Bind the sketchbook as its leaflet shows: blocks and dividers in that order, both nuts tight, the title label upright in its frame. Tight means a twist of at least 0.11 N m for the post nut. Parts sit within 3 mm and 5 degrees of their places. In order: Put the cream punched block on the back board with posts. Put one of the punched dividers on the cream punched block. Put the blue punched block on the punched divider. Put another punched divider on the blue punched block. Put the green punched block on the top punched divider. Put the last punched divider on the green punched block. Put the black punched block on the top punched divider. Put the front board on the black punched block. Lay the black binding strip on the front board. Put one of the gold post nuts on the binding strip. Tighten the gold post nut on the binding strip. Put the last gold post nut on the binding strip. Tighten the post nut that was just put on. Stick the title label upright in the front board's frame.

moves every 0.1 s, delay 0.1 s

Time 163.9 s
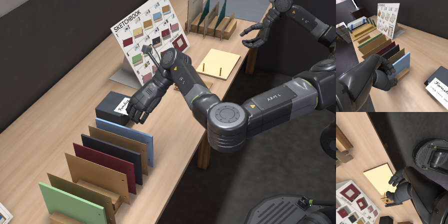C541 R583724625406532493532595498023t515528625i521565625m504566625r487566622l472568609e679711584 L470709479474593526565497576017t515469624i521437625m504437625r488436621l473434609e535664415

R497471490502489516500 L473500467498492508500
R497471490502489516500e501505496 L480501475498494507500
R497472490502490516500 L489501487499497504500
R497472490502490517500 L496499494500498502500
R497471491503489516500
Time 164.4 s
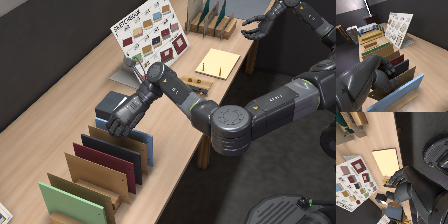C541 R581709619403505475504600505024t515527625i521566625m504567625r487567622l472569609e681713583 L457710464460589519555507583017t515469624i521437625m504437625r488436621l473434609e536664412

R497472490503489515500
R497474491502491514500
R498479493501493512500 L501499500
R500488496501496507500
R501495498500498503500
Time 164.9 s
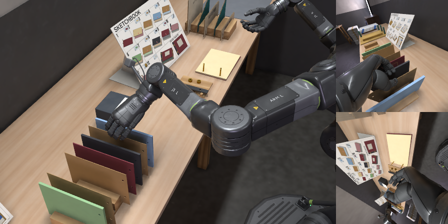C541 R579695614411482459477597508024t515527625i521566625m504567625r487567622l472569609e679714582 L456710464459589519554508584017t515469624i521437625m504437625r488436621l473434609e536664412

hold
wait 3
R501500501 L502498500
R502500501 L502498501
hold
hold
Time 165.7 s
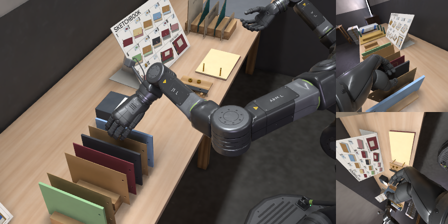C541 R579694613412480457474596507024t515527625i521566625m504567625r487567622l472569609e679714582 L456710464459589519554508584017t515469624i521437625m504437625r488436621l473434609e536664412

hold
L503510501499500501500
L503522501498501501500
L503527501
L501523500t500498500i500502500m500502500r500502500l500503500
L501513499t500496500i500504500m500504500r500504500l500505500
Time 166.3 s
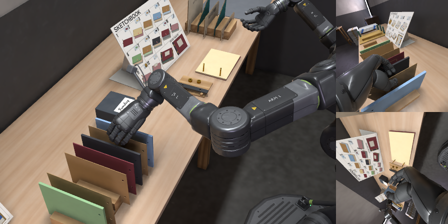C541 R579694613412480457474596507024t515527625i521566625m504567625r487567622l472569609e679714582 L457717464458589518555510583017t515469624i521437625m504437625r488436621l473434609e536665413

L500503498m500504500r500504500l500505500
Lt500496500i500504500m500504500r500504500l500505500
Lt500497500i500504500m500504500r500504500l500505500
Lt500497500i500504500m500505500r499504500l500505500
L501499499t500497500i500504500m500505500r499504500l500505500
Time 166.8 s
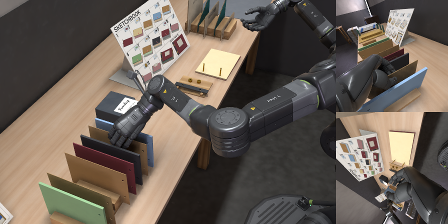C541 R579694614412480457474596507024t515527625i521566625m504567625r487567622l472569609e679714582 L456721464458589517555510583007t515464624i521442625m504443625r488443621l473442609e536666414

Lt500496500i500504500m500505500r500504500l500504500
Li500504500r500504500
Lt499500500i500501500m499500500r500504500l500502500
L501494500t501488495i499506497m500502498r500504500l500503500
R503500499 L501483500t503476489i499512494m501505496
